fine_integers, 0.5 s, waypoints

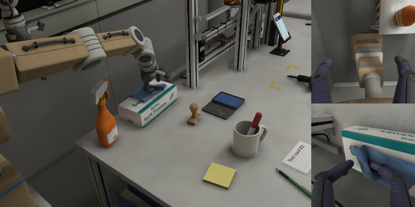R 653 -140 95, 44 28 -85, -88 -6 -47, 31, tips 0 -28 146, 0 20 145. L 281 46 275, 0 0 -100, 0 -100 0, 126, tips 0 75 146, 0 -74 147. Camera -85 -869 693, 59 59 -55, 66 -75 -9
65259,-14042,9515,-19559,17210,-1997,3137,0,-2771,14584,0,2026,14504,28072,4641,27526,-31404,-1,31,12610,0,7456,14602,0,-7402,14656

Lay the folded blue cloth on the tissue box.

64626,-14095,9784,-19582,17218,-1981,4267,0,-2782,14597,0,3262,14759,28085,4626,27526,-31406,2,16,12610,0,7456,14602,0,-7402,14656
